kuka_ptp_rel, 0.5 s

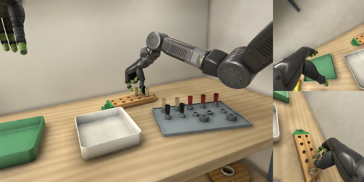R joints 38 20 -8 70 33 -71 -18, 610 -298 57, 0 0 -100, 95 30 0, 14, tips 15 26 125, 15 68 126, 6 43 74, -10 40 66, -21 39 60. L joints 95 33 -85 89 68 -71 46, 580 109 288, 0 0 -100, -98 22 0, 96, tips 15 12 123, 21 -106 124, 4 -106 125, -13 -107 122, -28 -104 102. Torso joints 382. Camera 62 254 322, 66 -67 -33, -73 -68 -7

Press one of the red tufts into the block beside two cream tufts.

R: PTP_REL {A1 1.20, A2 0.57, A3 0.10, A4 2.84, A5 -0.24, A6 -3.69, A7 2.08}
R: GRIP(14.4)
